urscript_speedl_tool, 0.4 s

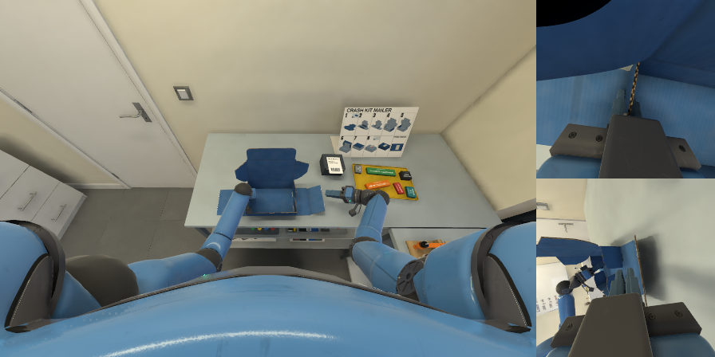R 308 813 420, -77 51 38, 55 84 0, 7. L -109 888 448, -1 92 38, 100 0 2, 6. Base. Head 0 58. Camera 907, 0 85 53, 100 0 0

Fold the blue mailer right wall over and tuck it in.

speedl(in_tool([-0.009, 0.111, 0.016, -0.03, 0.10, -0.01]), a=5) # right
rq_move(227) # right
speedl(in_tool([0.000, 0.000, 0.000, 0.00, 0.00, 0.00]), a=5) # left
rq_move(255) # left
set_base([0.000, 0.000, 0.000])
set_head([0.00, 0.00])
